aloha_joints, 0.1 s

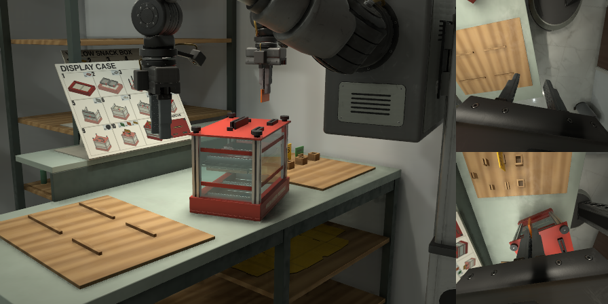R joints 126 38 -122 112 -72 23 70, 491 -293 291, 0 0 -100, -100 0 0, 3. L joints 128 49 -119 133 -74 18 -136, 401 318 275, 0 0 -100, -80 59 0, 49. Torso joints 807. Base. Camera -217 1101 454, 50 -84 -22, -86 -51 0
[2.236, 0.854, -2.072, 2.326, -1.296, 0.318, -2.370, 0.45, 2.205, 0.658, -2.128, 1.961, -1.252, 0.395, 1.230, 0.03, 0.807, 0.000, 0.000, 0.000]

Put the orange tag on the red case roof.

[2.236, 0.854, -2.072, 2.326, -1.296, 0.318, -2.371, 0.45, 2.188, 0.591, -2.053, 2.057, -1.229, 0.390, 1.378, 0.00, 0.807, 0.000, 0.000, 0.000]
